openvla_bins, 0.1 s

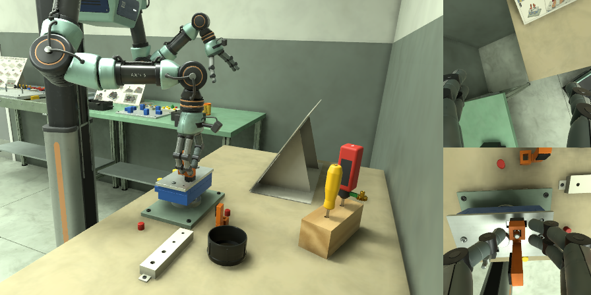R -82 49 838, -5 96 28, -38 24 -89, 29, tips 0 -24 145, 12 23 147, -12 23 146. L 14 -325 1395, 43 87 25, -64 49 -59, 126, tips 0 75 145, 12 -74 147, -12 -74 147. Base. Camera 418, 5 -96 -28

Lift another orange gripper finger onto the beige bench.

128 130 128 128 128 128 59 128 128 128 128 128 128 128 128 128 128 128 128 128 128 128 255 128 128 128 128 128 128 128 128 128 128 128 128
